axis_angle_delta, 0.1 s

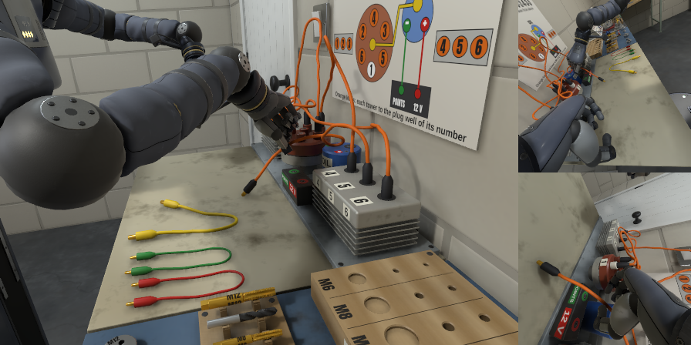R 563 -83 103, 55 -15 -82, 26 97 0, 12, tips 18 28 107, 17 66 108, 7 43 74, -10 40 66, -22 39 60. L 394 242 141, -17 -6 -98, -34 94 0, 15, tips 17 -26 106, 17 -69 107, 6 -43 74, -10 -40 66, -21 -39 60. Base. Camera 372 -721 321, 18 91 -37, 98 -21 -6

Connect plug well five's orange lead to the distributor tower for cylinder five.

right position: -0.9 0.2 3.3; gripper: 1.2; thumb: 0.0 0.1 0.0; index: 0.0 0.0 0.0; middle: 0.0 0.0 0.0; ring: 0.0 0.0 0.0; little: 0.0 0.0 0.0
left position: 0.0 0.0 0.0; gripper: 1.5; thumb: 0.0 0.1 0.0; index: 0.0 0.0 0.0; middle: 0.0 0.0 0.0; ring: 0.0 0.0 0.0; little: 0.1 -0.1 0.0
base: 0.0 0.0 0.0
